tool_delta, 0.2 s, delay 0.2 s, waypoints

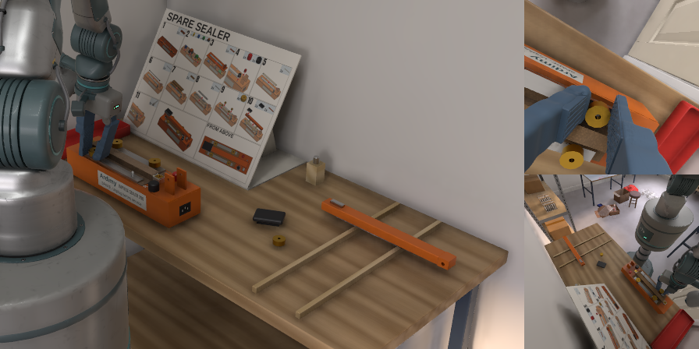R -328 811 1607, -13 99 7, -86 -15 48, 23. Base. Camera 895, 2 47 88, 100 -4 0

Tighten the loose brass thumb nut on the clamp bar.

R497502501500495528492 B500500500
